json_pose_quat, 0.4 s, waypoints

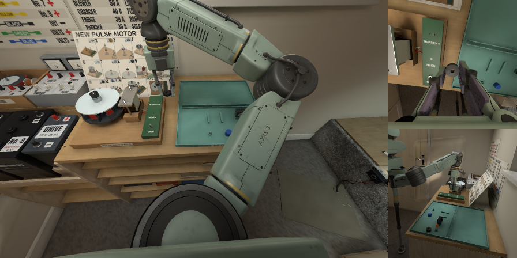R 670 73 156, -1 -1 -100, 16 -99 1, 28. Base. Head -3 52. Camera 231 -4 468, 62 -4 -78, -6 -100 0
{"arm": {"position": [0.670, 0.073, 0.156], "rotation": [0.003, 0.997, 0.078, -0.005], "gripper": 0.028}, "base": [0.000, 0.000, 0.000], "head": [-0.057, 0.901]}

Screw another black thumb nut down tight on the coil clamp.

{"arm": {"position": [0.707, 0.174, 0.177], "rotation": [-0.002, 0.951, 0.310, 0.001], "gripper": 0.017}, "head": [-0.055, 0.899]}
